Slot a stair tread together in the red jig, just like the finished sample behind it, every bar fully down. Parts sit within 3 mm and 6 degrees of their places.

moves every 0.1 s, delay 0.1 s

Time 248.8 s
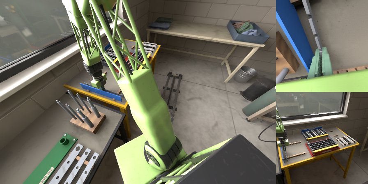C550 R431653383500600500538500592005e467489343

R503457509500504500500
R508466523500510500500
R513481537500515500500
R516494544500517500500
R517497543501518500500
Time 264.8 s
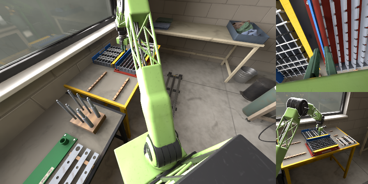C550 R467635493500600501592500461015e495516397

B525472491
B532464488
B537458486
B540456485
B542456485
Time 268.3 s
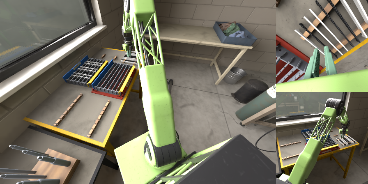C550 R480646489500600500569500573015e501516397

R508505498500481500500
R508505498500482500500
R507506497500482500500
R507506498500484500500
R505504499500486500500
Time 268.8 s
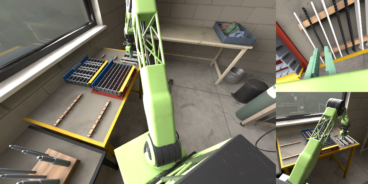C550 R485649488500600500540500592015e503516398

R504503499500489500500
R503502499500493500500
hold
hold
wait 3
R499500499
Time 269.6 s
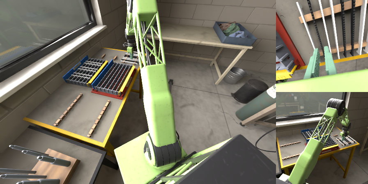C550 R486650488500600500529500596015e504516398

hold
R499500499
hold
hold
R495508501
R490516503
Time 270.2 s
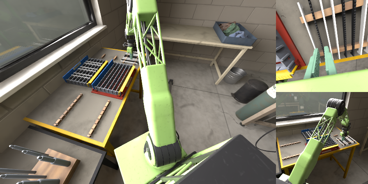C550 R485651488500600500529500596015e503517398

R488519504
R490517503
R492514502
R494512502
R497507501
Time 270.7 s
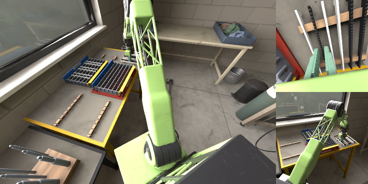C550 R479660489500600500529500596015e499523403

hold
hold
R500499500500499500485
hold
R500500500500500500500
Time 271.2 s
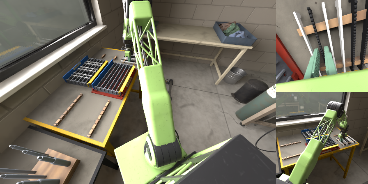C550 R479661489500600500528500596012e499523403

hold
hold
hold
hold
hold
R499488500
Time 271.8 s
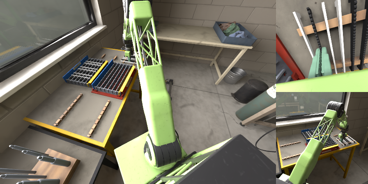C550 R479661489500600500529500596003e499523403

R499475500
R499461497
R498456493
R492464476
R486480459
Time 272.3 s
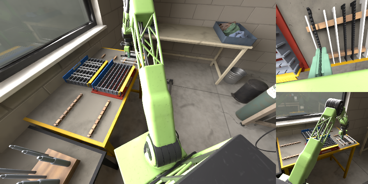C550 R478644486500600501528499596003e500512392

R482492450
R483497449
R482500448
R482500448
R482500448
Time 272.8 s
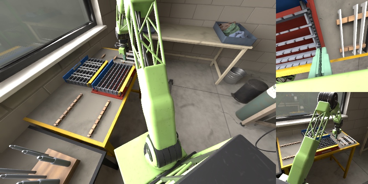C550 R468641459500600501528499596003e495499375

R482500449
R482500449
R482500448
R482500448
R483500449
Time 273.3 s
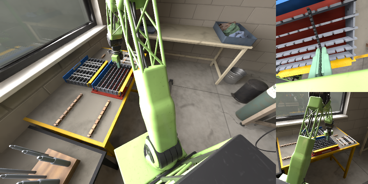C550 R458641430500600501528499596003e489490358

R483500449
R482501449
R482501448
R482501449
R484502454
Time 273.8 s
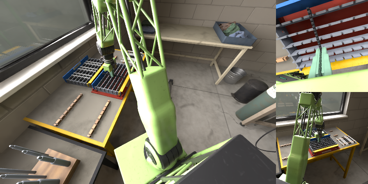C550 R447641401500600501528499596003e484484343

R486504461
R491506473
R494507484
R497506493
R499501498
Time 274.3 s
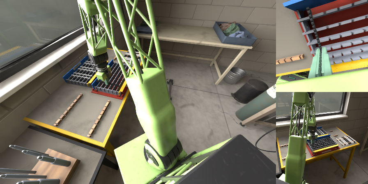C550 R442644385500600500528500596003e480483337

hold
hold
R499504501
R499509501500501500500
R499511501
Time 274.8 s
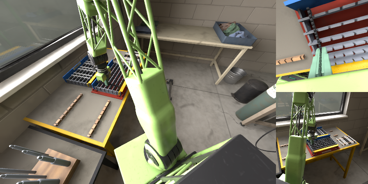C550 R441646385500600500529500596003e479484339

R500510500
R500511500
R500511500
R500508499
R500506500
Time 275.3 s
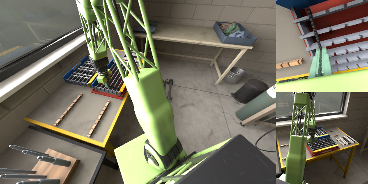C550 R441652385500600500529500596003e475486343

R500504500
hold
hold
R500501500500500500510
R500501500500500500509
R500500500
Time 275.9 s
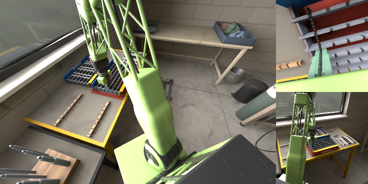C550 R441653385500600500529500596015e475487343

R500497500
R500488500
R500478501
R503468505
R506464513
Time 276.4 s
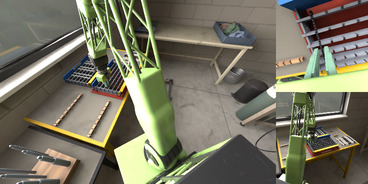C550 R442643386500600500529500596015e480483338

R512475528
R517492541
R520502547
R521504547
R520506548
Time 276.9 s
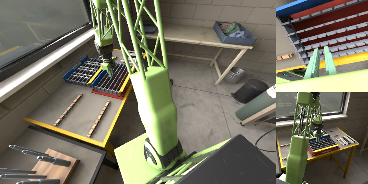C550 R452638410500600500529500596015e488484346

R519507548
R520507547
R521507546
R520507547
R520506547
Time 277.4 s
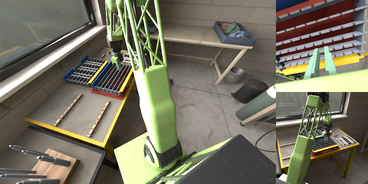C550 R464642436500600500529500596015e493492363

R520506547
R520506547
R520506547
R520507547
R520507546
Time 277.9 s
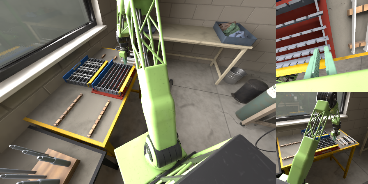C550 R474645460500600500529500596015e498502380

R519507545
R517508541
R515509534
R510509523
R505508513
